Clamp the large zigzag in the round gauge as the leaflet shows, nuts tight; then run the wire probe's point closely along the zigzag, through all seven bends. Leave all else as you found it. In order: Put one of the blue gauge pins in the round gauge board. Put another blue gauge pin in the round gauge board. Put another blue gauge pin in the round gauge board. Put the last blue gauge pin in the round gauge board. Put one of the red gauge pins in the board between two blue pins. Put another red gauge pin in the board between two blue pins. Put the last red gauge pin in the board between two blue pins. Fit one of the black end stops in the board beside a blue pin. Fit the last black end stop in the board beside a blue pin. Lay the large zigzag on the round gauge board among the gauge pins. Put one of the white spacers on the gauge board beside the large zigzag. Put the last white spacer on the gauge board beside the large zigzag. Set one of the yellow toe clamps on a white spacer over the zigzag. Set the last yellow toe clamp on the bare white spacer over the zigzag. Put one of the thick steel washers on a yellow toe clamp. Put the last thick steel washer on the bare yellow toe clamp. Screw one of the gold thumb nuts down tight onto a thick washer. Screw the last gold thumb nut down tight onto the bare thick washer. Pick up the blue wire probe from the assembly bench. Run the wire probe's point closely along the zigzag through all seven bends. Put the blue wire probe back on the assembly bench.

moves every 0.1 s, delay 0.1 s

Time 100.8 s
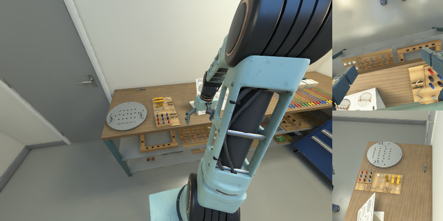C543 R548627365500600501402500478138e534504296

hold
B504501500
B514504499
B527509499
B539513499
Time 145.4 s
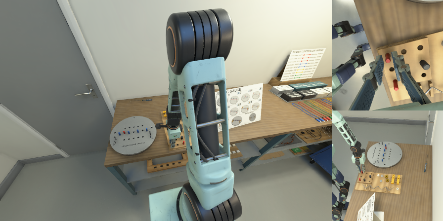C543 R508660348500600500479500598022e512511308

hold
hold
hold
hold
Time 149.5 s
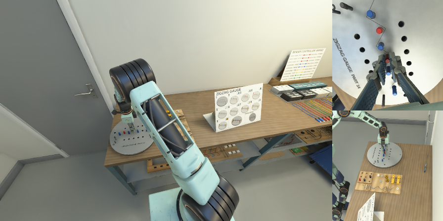C543 R439660374499600500480500598010e479535318

hold
hold
hold
R500492500
R501483500
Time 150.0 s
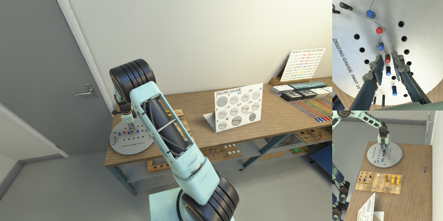C543 R439660374499600500480500598022e479535319

R507476498
R516476496
R529484493
R539493490
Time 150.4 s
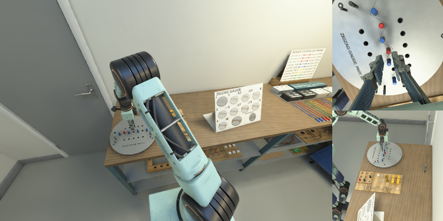C543 R442651373499600500480500598022e483528315

R546498488e526481494
R547500487e527482495
R548500487
R547500487
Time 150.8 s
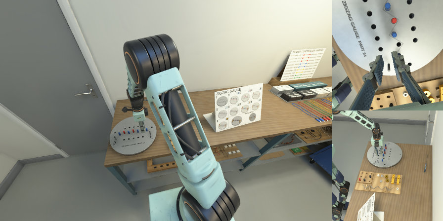C543 R462650368499600501480499598022e494519312

R548500487
R548500487
R548500487
R547500487
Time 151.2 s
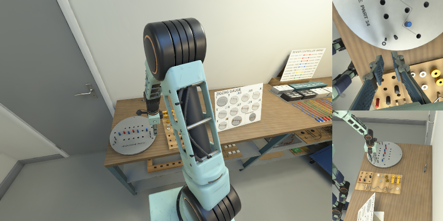C543 R483650363499600501479499598022e504513309

R548500487
R548500488
R548500488
R547500487
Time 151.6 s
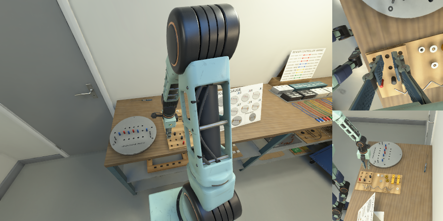C543 R507650357499600501479499598022e516509305

R544501488
R539503489
R527507493
R514509497
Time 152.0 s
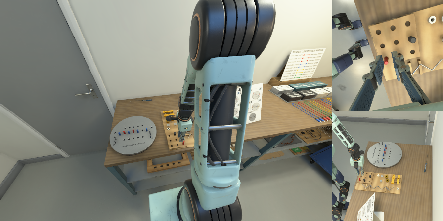C543 R524650353499600501479499598022e522507304

R505507498
hold
hold
hold
